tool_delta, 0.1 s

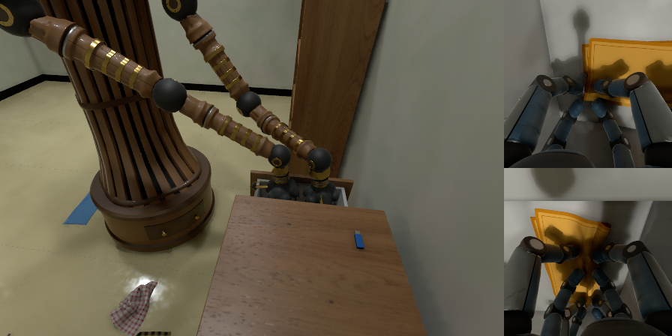R 138 797 712, 14 99 -5, 80 -8 60, 39, tips 0 -34 175, 25 0 172, 0 24 172, -23 0 172. L 287 796 693, 19 98 -5, -79 12 -60, 31, tips 0 28 176, 24 0 175, 0 -23 175, -23 0 175. Camera 817, 0 62 79, 100 -1 0

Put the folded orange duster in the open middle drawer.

R498503501500499500527t500491504i518500507m500519507r481500508 L500499500500500500515t500505503i510500504m500490504r490500504
